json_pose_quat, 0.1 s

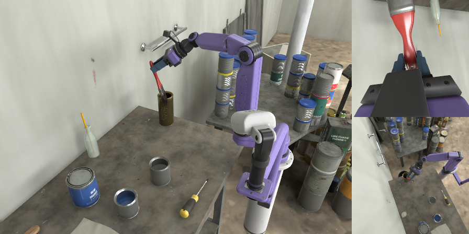R 560 11 363, 74 33 -59, -40 91 1, 30. Camera -70 960 902, 40 -71 -58, -88 -48 -2
{"arm": {"position": [0.560, 0.011, 0.363], "rotation": [0.443, -0.182, 0.872, 0.099], "gripper": 0.030}}

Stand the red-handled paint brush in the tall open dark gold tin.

{"arm": {"position": [0.561, 0.001, 0.371], "rotation": [0.471, -0.180, 0.857, 0.105], "gripper": 0.000}}
